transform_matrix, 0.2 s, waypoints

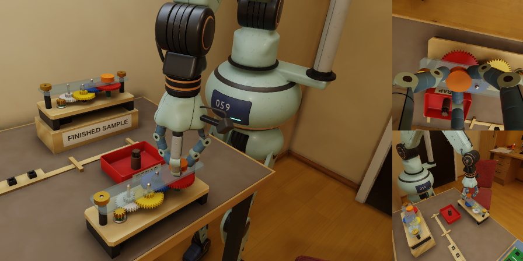R 507 136 111, -3 1 -100, 88 -48 -3, 28, tips 0 -21 146, 20 12 145, -19 11 146. Base. Camera 902 434 452, -73 -49 -48, -60 80 10
matrix: 0.480 0.876 -0.032 0.507 0.877 -0.480 0.009 0.136 -0.007 -0.032 -0.999 0.111; gripper: 0.028; thumb: 0.000 -0.021 0.146; index: 0.020 0.012 0.145; middle: -0.019 0.011 0.146
base: 0.000 0.000 0.000

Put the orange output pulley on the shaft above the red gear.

matrix: 0.632 0.774 -0.030 0.507 0.775 -0.632 0.015 0.136 -0.007 -0.032 -0.999 0.108; gripper: 0.013; thumb: 0.000 -0.012 0.142; index: 0.009 0.004 0.140; middle: -0.008 0.004 0.140
